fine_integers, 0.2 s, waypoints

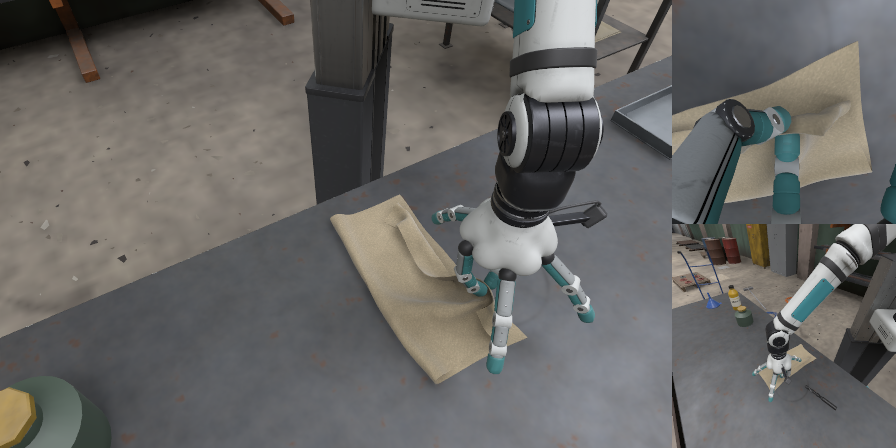R 226 -536 55, 0 0 -100, -49 -87 0, 73, tips 0 -6 145, 111 -36 130, 69 95 130, -4 9 147, -111 -36 130. Camera 144 -914 587, -20 61 -76, 96 28 -3
22589,-53650,5465,30392,-7912,23,7263,0,-602,14487,11119,-3585,12957,6866,9500,12976,-354,903,14660,-11119,-3584,12957

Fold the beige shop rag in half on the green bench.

23479,-53308,2698,30373,-7907,36,5817,0,-125,14209,11119,-3660,12950,6879,9523,12954,-209,368,14375,-11119,-3660,12950
